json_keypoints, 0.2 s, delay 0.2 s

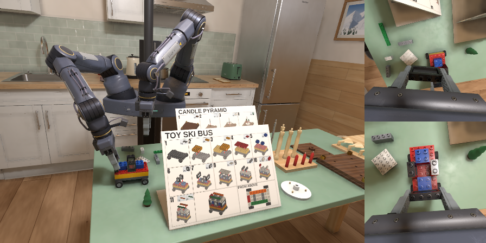R 570 -48 850, -9 32 -94, 97 25 0, 63. L 493 60 963, 0 0 -100, 100 1 0, 63. Base. Camera 1308 158 1298, -94 5 -34, 3 100 6
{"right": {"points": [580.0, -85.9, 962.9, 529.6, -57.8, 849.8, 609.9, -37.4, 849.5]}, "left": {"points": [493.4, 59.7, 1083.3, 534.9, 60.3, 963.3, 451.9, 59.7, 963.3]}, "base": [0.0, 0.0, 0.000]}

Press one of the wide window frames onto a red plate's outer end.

{"right": {"points": [580.1, -85.2, 960.0, 534.6, -56.1, 846.8, 605.6, -38.0, 846.6]}, "left": {"points": [493.4, 59.9, 1083.0, 530.0, 60.5, 963.0, 456.7, 60.0, 963.1]}, "base": [-0.1, -0.1, -0.001]}
